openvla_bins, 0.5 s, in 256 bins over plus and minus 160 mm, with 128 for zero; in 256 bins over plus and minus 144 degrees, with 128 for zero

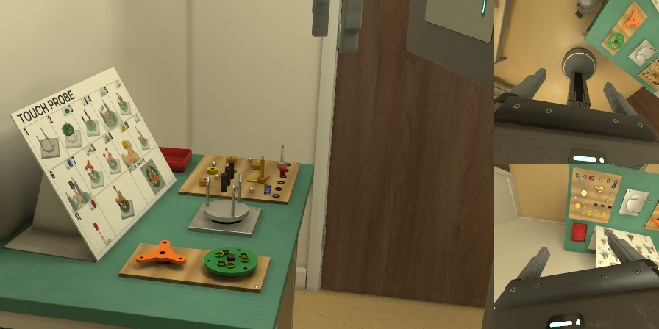R -63 -418 1590, -3 94 34, 18 34 -92, 110. L 110 -166 872, -3 94 34, -18 -34 92, 110. Camera 592, 3 -94 -34

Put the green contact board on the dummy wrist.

155 142 156 126 123 126 255 128 128 128 128 128 128 255
